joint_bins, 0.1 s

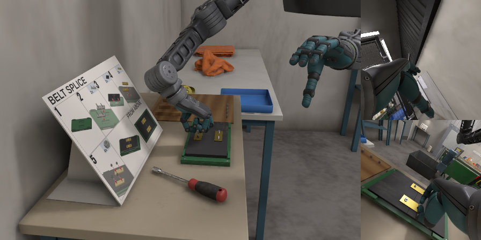R joints 57 6 -73 39 92 -90 -112, 507 -53 36, -5 -6 -100, -79 61 0, 0, tips 17 34 106, 19 55 108, 7 45 64, -10 42 56. L joints -10 45 -14 130 -44 -52 78, 539 324 299, 79 22 -57, -55 -15 -82, 96, tips 15 12 123, 21 -106 124, 4 -106 125, -13 -107 122. Torso joints 551. Base. Camera 1045 698 479, -49 -78 -39, -84 54 -2

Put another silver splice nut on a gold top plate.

129 126 128 124 128 127 126 1 128 128 128 128 128 128 128 128 128 128 128 128 128 128 128 128 128 128 128 255 128 128 128 128 128 128 128 128 128 128 128 128 128 128 128 128
